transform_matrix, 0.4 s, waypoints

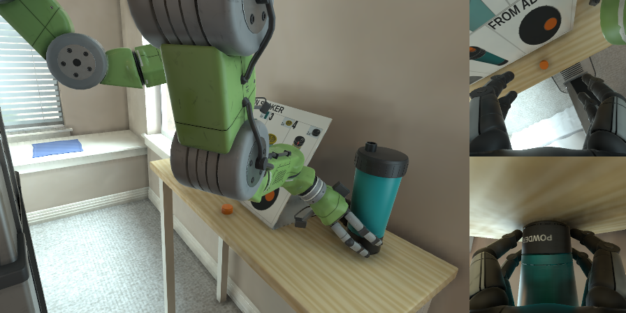R 551 -146 29, 61 -50 -61, 64 77 0, 74, tips 18 -48 147, 18 42 146, -18 42 147, -18 -44 147. L 357 120 164, 0 0 -100, -53 -85 0, 109, tips 18 63 146, 18 -62 147, -18 -62 147, -18 63 147. Base. Camera -41 -446 420, 55 76 -35, 82 -57 5
right matrix: -0.472 0.638 0.609 0.551 0.394 0.770 -0.502 -0.146 -0.789 0.003 -0.614 0.029; gripper: 0.074; thumb: 0.018 -0.048 0.147; index: 0.018 0.042 0.146; middle: -0.018 0.042 0.147; ring: -0.018 -0.044 0.147
left matrix: 0.849 -0.529 0.001 0.357 -0.529 -0.849 -0.004 0.120 0.003 0.003 -1.000 0.164; gripper: 0.109; thumb: 0.018 0.063 0.146; index: 0.018 -0.062 0.147; middle: -0.018 -0.062 0.147; ring: -0.018 0.063 0.147
base: 0.000 0.000 0.000

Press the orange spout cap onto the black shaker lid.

right matrix: -0.471 0.638 0.609 0.551 0.394 0.770 -0.502 -0.146 -0.789 0.003 -0.614 0.029; gripper: 0.072; thumb: 0.018 -0.047 0.147; index: 0.018 0.039 0.146; middle: -0.018 0.039 0.147; ring: -0.018 -0.039 0.147
left matrix: 0.920 -0.391 0.004 0.349 -0.391 -0.920 -0.005 0.138 0.005 0.003 -1.000 0.068
